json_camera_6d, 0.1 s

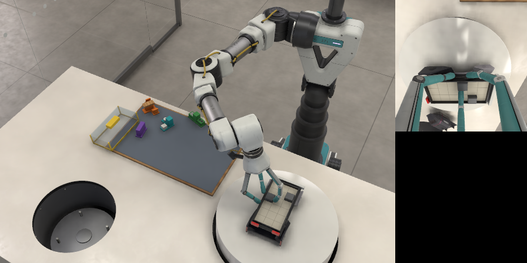R 217 210 1472, 26 74 63, 84 -49 23, 41, tips 0 -25 199, 21 9 198, -28 16 200. Base. Camera 1374, -3 -67 -75
{"arm": {"position": [0.217, 0.210, 1.472], "rotation": [-0.481, -0.464, 0.744, 0.837, -0.495, 0.233], "gripper": 0.041, "thumb": [0.000, -0.025, 0.199], "index": [0.021, 0.009, 0.198], "middle": [-0.028, 0.016, 0.200]}, "base": [0.000, 0.000, 0.000]}

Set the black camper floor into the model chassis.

{"arm": {"position": [0.217, 0.211, 1.475], "rotation": [-0.486, -0.445, 0.753, 0.832, -0.499, 0.242], "gripper": 0.027, "thumb": [0.000, -0.020, 0.198], "index": [0.014, 0.009, 0.197], "middle": [-0.015, 0.009, 0.197]}, "base": [0.000, 0.000, 0.000]}
